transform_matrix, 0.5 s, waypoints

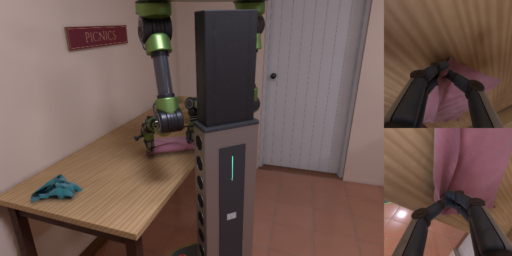R 386 -32 60, 35 10 -93, 93 2 35, 0, tips 0 0 144, 12 3 146, -12 7 148. L 406 219 46, 27 -5 -96, 94 22 25, 0, tips 0 -2 143, 12 -6 148, -12 -7 149. Base. Camera -1119 542 726, 88 -34 -34, -38 -93 -3
right matrix: -0.053 0.935 0.351 0.386 0.995 0.018 0.102 -0.032 0.089 0.355 -0.931 0.060; gripper: 0.000; thumb: 0.000 0.000 0.144; index: 0.012 0.003 0.146; middle: -0.012 0.007 0.148
left matrix: -0.196 0.943 0.270 0.406 0.975 0.217 -0.048 0.219 -0.104 0.254 -0.962 0.046; gripper: 0.000; thumb: 0.000 -0.002 0.143; index: 0.012 -0.006 0.148; middle: -0.012 -0.007 0.149
base: 0.000 0.000 0.000

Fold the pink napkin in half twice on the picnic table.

right matrix: -0.054 0.933 0.355 0.382 0.995 0.020 0.099 -0.031 0.086 0.359 -0.930 0.062; thumb: 0.000 0.017 0.134; index: 0.012 -0.012 0.139; middle: -0.012 -0.012 0.139
left matrix: -0.196 0.942 0.272 0.403 0.974 0.219 -0.054 0.223 -0.111 0.255 -0.961 0.046; thumb: 0.000 -0.016 0.134; index: 0.012 0.013 0.139; middle: -0.012 0.013 0.138
base: -0.001 0.001 0.000
